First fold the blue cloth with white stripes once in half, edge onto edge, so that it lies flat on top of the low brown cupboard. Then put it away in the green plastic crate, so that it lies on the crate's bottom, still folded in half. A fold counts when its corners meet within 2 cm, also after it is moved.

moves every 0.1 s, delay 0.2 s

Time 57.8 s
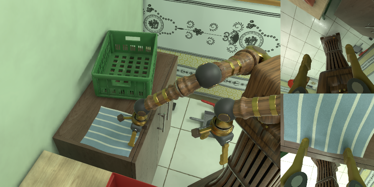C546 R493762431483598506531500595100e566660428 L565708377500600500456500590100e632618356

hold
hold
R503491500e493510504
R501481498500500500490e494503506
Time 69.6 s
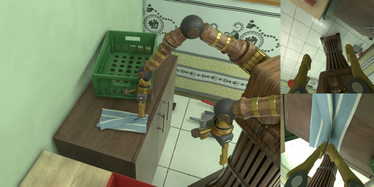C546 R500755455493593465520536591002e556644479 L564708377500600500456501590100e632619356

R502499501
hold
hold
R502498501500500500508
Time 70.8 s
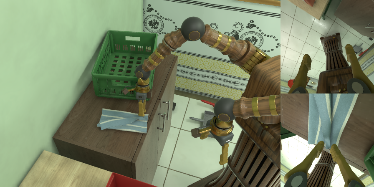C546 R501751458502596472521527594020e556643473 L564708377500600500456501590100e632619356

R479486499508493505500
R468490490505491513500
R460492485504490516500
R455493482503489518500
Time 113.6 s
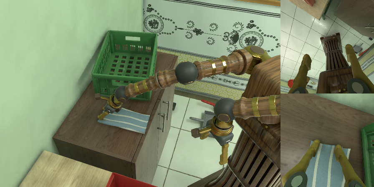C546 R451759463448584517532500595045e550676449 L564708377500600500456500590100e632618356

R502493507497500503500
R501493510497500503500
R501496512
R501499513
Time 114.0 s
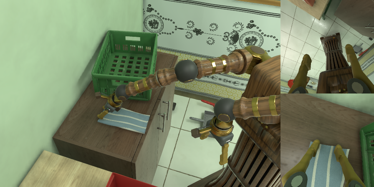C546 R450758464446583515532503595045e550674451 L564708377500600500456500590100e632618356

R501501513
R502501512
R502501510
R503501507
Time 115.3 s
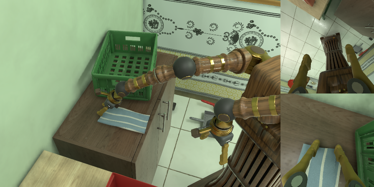C546 R450757469446583515532504595048e549671454 L564708377501600500456501590100e632618356

R515493502495519497500e502526486
R516496501494521497500e500529488
R517496500494522497505e499528492
R517496501494522497500e498526497
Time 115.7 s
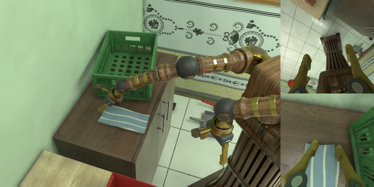C546 R453753469451585520549507587049e551671448 L564708377501600500456501590100e632619356

R517497501494522497500e496525501
R517498502494522497500
R517497502494522497504
R517497502494522497500
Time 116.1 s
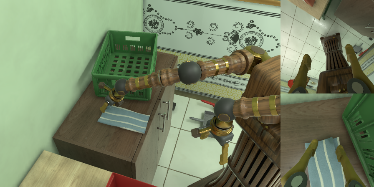C546 R458752468461588526571511570054e552673445 L564708377500600500456500590100e632618356

R518498502494522496503
R518499502494521496500
R518499502494521496505
R519500502494522497500
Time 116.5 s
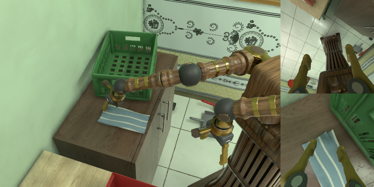C546 R462752469471591529586512550061e552674444 L564708377500600500456500590100e632618356

R519500503494522497504
R519501503494522497500
R520502503494522497504
R520503503494522497500
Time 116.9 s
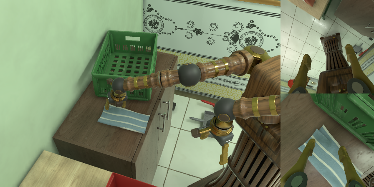C546 R468752469484595528597510522070e552675446 L564708377500600500456500590100e632618356

R521503504494522497504
R520503504494521496500
R520503504493521496504
R520503503494522497500
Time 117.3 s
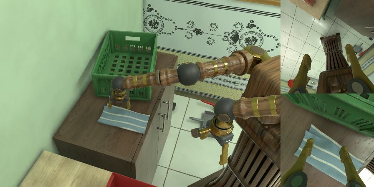C546 R473754470493597525600508498078e551675447 L564708377500600500456500590100e632618356

R520503503494522497504
R519503503494521497500
R517502503495518497500
R512501502496512498500
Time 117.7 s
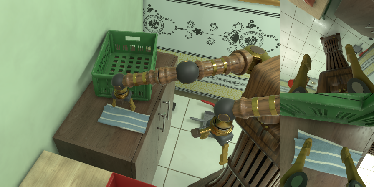C546 R478755470503598519596503471086e550674449 L564708377500600500456500590100e632618356

hold
hold
hold
hold
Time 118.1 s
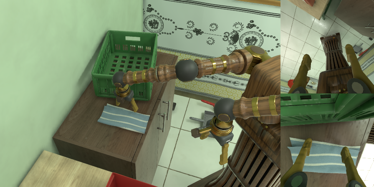C546 R482756471509599513589498455086e550673450 L564708377500600500456500590100e632618356

R505505501
R505511501500501500500
R505515501
R504514501
R504509501
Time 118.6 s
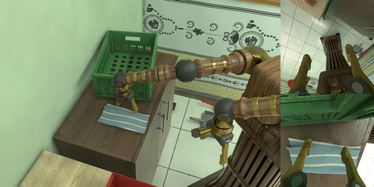C546 R482759471509599513589498454086e549676451 L564708377500600500456500590100e632618356

hold
hold
hold
R505502501
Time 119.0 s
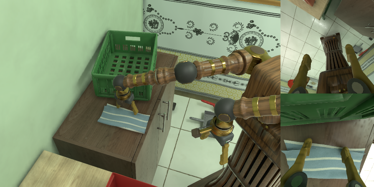C546 R482761471508599513589499454086e549677451 L565708377500600500456500590100e632618356

R505502501500500500505
R506503501500499500500
R507503501499497500500
hold
hold
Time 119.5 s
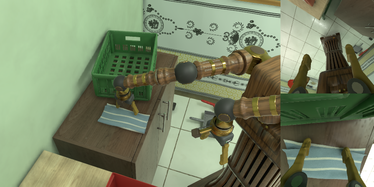C546 R482761471508599514589499454091e549677450 L565708377500600500456500590100e632618356

R506502501
R506502501500500499500
hold
R505502501
hold
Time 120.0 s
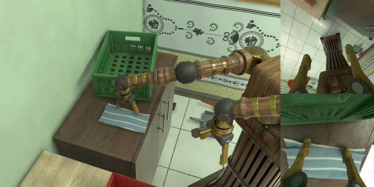C546 R482761471507599513590499456091e550676450 L565708377500600500456500590100e632618356

hold
R505493501
R504485500500499499500e498513506
R502481498500494500500
R501483495499488500500
R499489493499483501500
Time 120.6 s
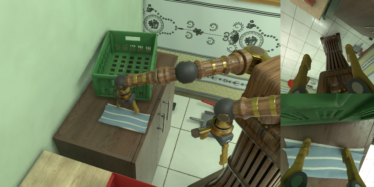C546 R482759471508599514590499457091e550674449 L564708377500600500456501590100e632618356

R497494493499480501500
R496496492499479501500
R497496491499478501500
R497496491499478501500
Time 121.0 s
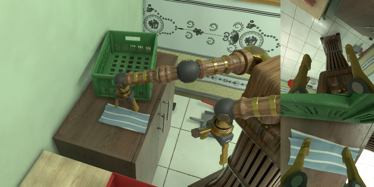C546 R481756469504599514597499477091e551672448 L564708377500600500456501590100e632618356

R497496492500478501500
R497497492500479501500
R497497492499479501500
R497497492499479501500
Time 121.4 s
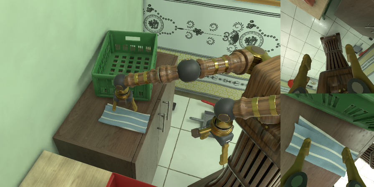C546 R479755466500599514600500500091e551671447 L564708377500600500456501590100e632618356

R497498492499478501500
R497498493499478501500
R497499493499478501497
R497499493499478501500
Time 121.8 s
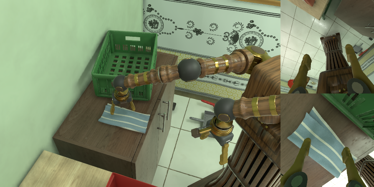C546 R476754462495599513595501530091e552670447 L564708377500600500456500590100e632618356

R498499493499478501500
R498500493499479501500
R498500494500479501497
R498501494500479501500
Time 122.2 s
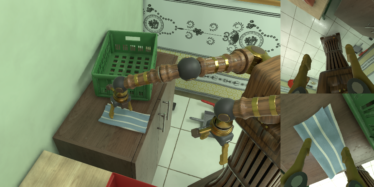C546 R474754460492599511586501552088e552669448 L564708377500600500456500590100e632618356

R498501494499478501500e492526509
R499501494499478501500
R499501494499478501496
R499501494499479501500
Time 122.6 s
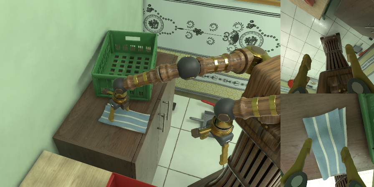C546 R471755457488599507567502575085e551670449 L564708377500600500456500590100e632618356

R499501494499479501500
R499501495499480501500
R500500496499482501500
R501499498500488500500
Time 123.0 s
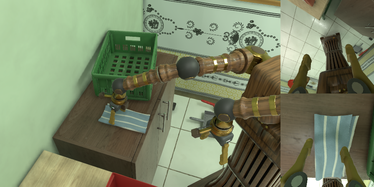C546 R469756455486599503544503590081e550670451 L564708377500600500456500590100e632618356

hold
hold
hold
hold
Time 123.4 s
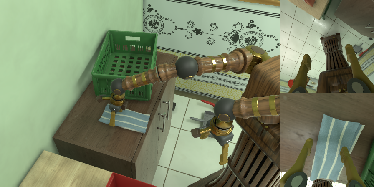C546 R468756453486599502532503595081e550671452 L564708377500600500456500590100e632618356

R506504502
R506509502
R507512502
R506511503499500500493
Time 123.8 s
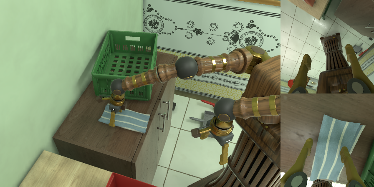C546 R468757453486599502532503595081e550672452 L564708377500600500456500590100e632618356

R506507504
R506502504499500501487
R506500504
R506500504499500501490
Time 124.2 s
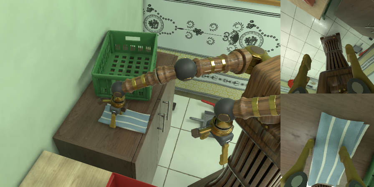C546 R468761454486599501532503595068e549674453 L565708377500600500456500590100e632618356

R506500505498500501490
R506500504
R506500504498500500505
R505500503499500500500
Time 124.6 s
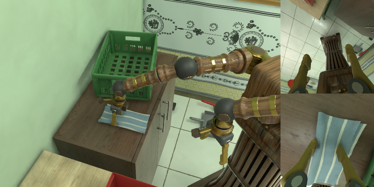C546 R469760455485599500531504595058e549673453 L564708377500600500456500590100e632618356

R505500502
hold
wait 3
R505500502499500500490
R506500504
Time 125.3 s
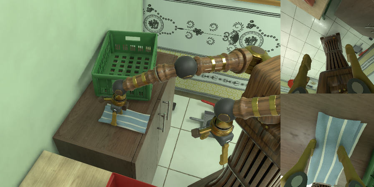C546 R469760456485599500531505595063e549672453 L564708377500600500456500590100e632618356

R506500505500500500500
R506500504500500500497
R505500504
hold
